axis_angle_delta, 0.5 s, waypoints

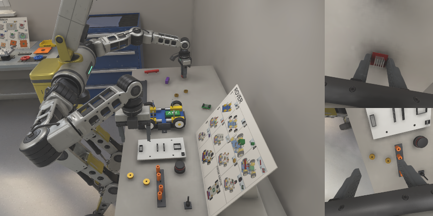R 330 -359 182, -1 0 -100, 100 1 -1, 78. L 584 384 23, 0 0 -100, -21 98 0, 34. Base. Camera 419 -968 753, 1 81 -59, 100 -4 -3

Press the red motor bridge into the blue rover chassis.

right position: 0.0 0.0 0.0
left position: -0.1 -0.2 0.7; rotation: 0.04 -0.02 1.00 0.4; gripper: 0.0
base: 0.0 0.0 0.0
